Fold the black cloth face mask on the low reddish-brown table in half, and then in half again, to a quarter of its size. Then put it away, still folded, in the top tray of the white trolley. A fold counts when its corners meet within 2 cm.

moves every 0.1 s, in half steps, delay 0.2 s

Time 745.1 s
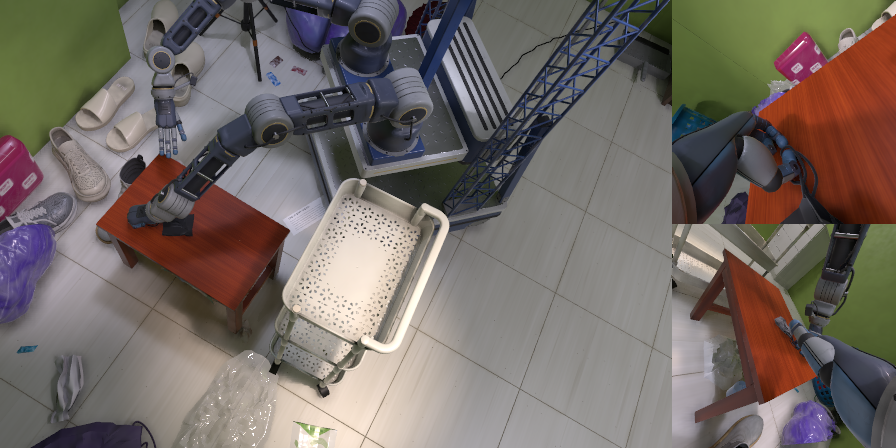C564 R435854473502598483513483402027t547587562i522622580m504631584r486619585e482782557 L421873412500600500600500496000t515468589i516452589m506463557r492465551e502777441

Li501505499
L502502500t501494498r500499498
Li501505498m500499499
Lt501493497i501506498m500499499
Lr499499499
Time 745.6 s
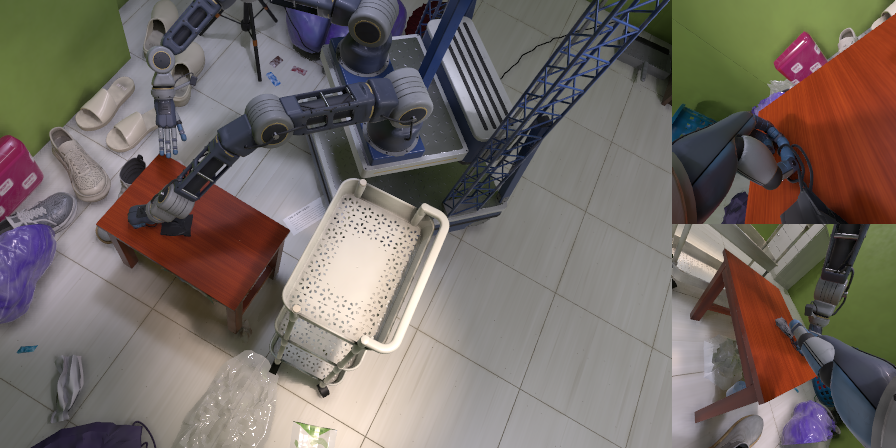C564 R435854473502598483513483402027t547587562i522622580m504631584r486619585e482782557 L421873412500600500600500496000t515466588i517455589m506463554r492465548e502777441

Lt500493497
Li500506497
hold
L502502500t500492496
L502502500
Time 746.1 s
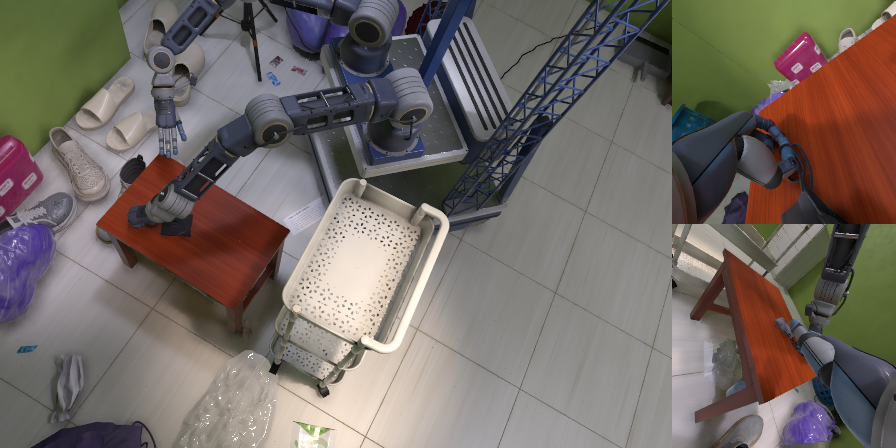C564 R435854473502598483513483402027t547587562i522622580m504631584r486619585e482782557 L421873412500600500600500496000t515466589i517455590m506462553r491464547e502777441

hold
Rr500499500 Li501507497
Rr500502497
hold
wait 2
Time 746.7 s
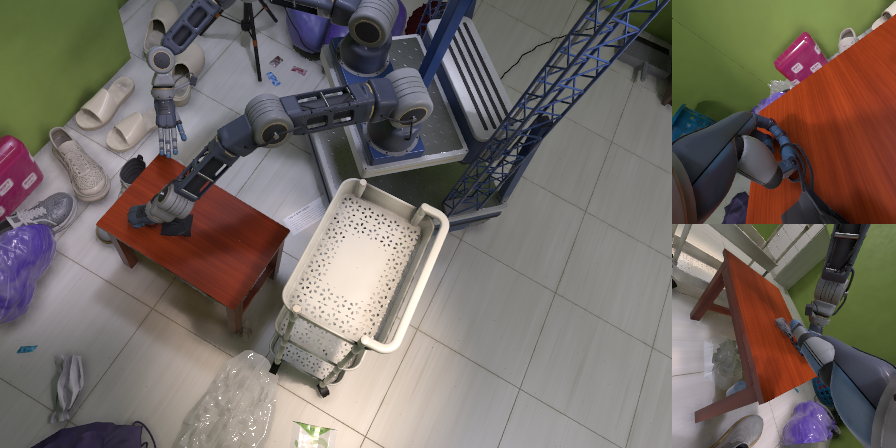C564 R435854473502598483513483402027t547587562i522622580m504631584r486618586e482782557 L421873412500600500600500496000t517466589i519456590m506462553r491464547e502777441

L501498502
L503496503
L501494502500502498500
L501490502t499491495
L501486502i498507496
